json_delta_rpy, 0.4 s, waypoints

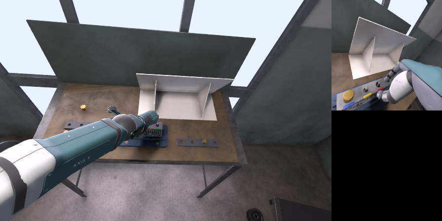R 618 -338 1008, 25 14 -96, 59 -81 3, 18, tips 15 24 125, 15 71 126, 7 42 72. Base. Camera 230 -362 1638, 59 -8 -80, -1 -100 9

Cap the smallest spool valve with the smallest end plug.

{"arm": {"position": {"x": -30.4, "y": -113.9, "z": -21.8}, "rotation": {"roll": 7.0, "pitch": -11.7, "yaw": -21.6}, "thumb": {"thumb_x": 0.1, "thumb_y": -0.2, "thumb_z": 0.0}, "index": {"index_x": -0.1, "index_y": -0.6, "index_z": 0.1}, "middle": {"middle_x": 0.0, "middle_y": 0.5, "middle_z": 1.7}}, "base": {"forward": 0.1, "left": 0.0, "turn_left": 0.0}}
